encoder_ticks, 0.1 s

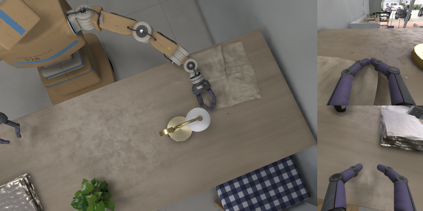R joints 161 31 -110 117 -72 7 -107, 505 -214 870, 67 2 -74, 17 -98 12, 34, tips 0 -26 146, 0 25 147. L joints 111 57 -118 31 -7 23 -166, 692 693 775, 93 13 -35, 14 -99 0, 0, tips 0 8 147, 0 -9 148. Torso joints 167. Camera 772 382 1937, -16 6 -99, 36 93 0
3883,2400,796,3375,1227,2130,830,34,0,-26,146,0,25,147,3313,2692,707,2399,1971,2305,162,0,0,8,147,0,-9,148,167

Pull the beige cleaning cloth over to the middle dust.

3883,2400,796,3375,1227,2130,830,34,0,-26,146,0,25,147,3313,2691,707,2398,1972,2305,162,0,0,-1,144,0,5,143,167
